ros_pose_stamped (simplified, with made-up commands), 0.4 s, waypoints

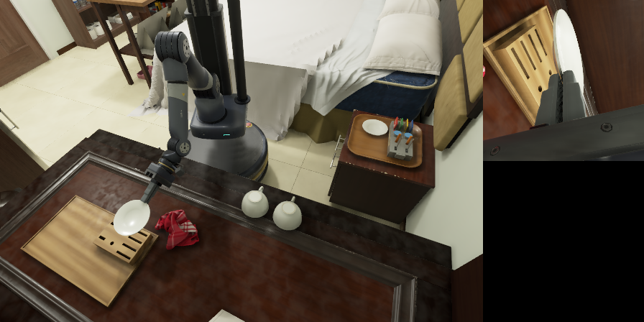R 647 -129 264, 84 -43 -33, 29 -15 94, 3. Base. Camera 1096 300 996, -65 -11 -75, -8 99 -8
pose: {position: {x: 0.6474, y: -0.1295, z: 0.2644}, orientation: {x: 0.694, y: 0.428, z: 0.303, w: 0.494}}
gripper: {position: 0.0031}
base: {forward: 0.0000, left: 0.0000, turn_left: 0.000}

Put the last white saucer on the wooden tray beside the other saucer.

pose: {position: {x: 0.6008, y: 0.0217, z: 0.2780}, orientation: {x: 0.631, y: 0.513, z: 0.366, w: 0.452}}
gripper: {position: 0.0000}
base: {forward: -0.0001, left: -0.0001, turn_left: 0.000}
